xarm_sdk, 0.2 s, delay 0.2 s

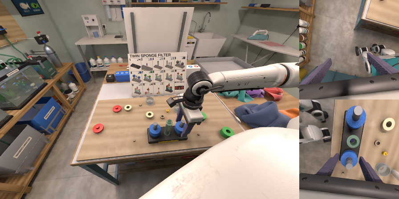R 299 -301 931, 0 0 -100, 92 -39 0, 74. L 231 335 1129, 0 0 -100, 0 -100 0, 128. Base. Head -29 44. Camera 142 -39 1375, 63 -34 -70, -48 -88 0
right.set_servo_cartesian([299.3, -300.8, 931.5, -180.0, -0.2, 67.0])
right.set_gripper_position(489)
left.set_servo_cartesian([230.9, 334.8, 1129.1, -180.0, 0.0, -0.1])
left.set_gripper_position(850)
base.move(0.0, 0.0, 0.0)
head.move(-28.7, 44.1)

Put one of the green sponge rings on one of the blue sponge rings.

right.set_servo_cartesian([299.2, -303.0, 959.6, -180.0, -0.2, 67.0])
